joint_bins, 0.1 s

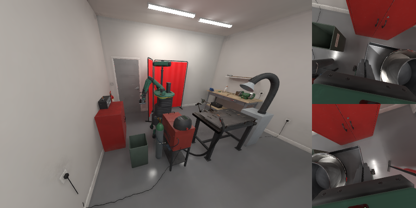R joints -6 41 6 117 -43 9 51, 500 -126 95, 25 0 -97, 0 -100 0, 3. L joints -19 41 -8 118 10 7 3, 501 121 97, 26 1 -96, 0 -100 -1, 3. Torso joints 814. Base. Camera 630 1939 850, -22 -90 -39, -97 23 2

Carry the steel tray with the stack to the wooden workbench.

129 128 128 128 128 128 128 1 127 128 128 128 128 128 128 0 128 104 123 128
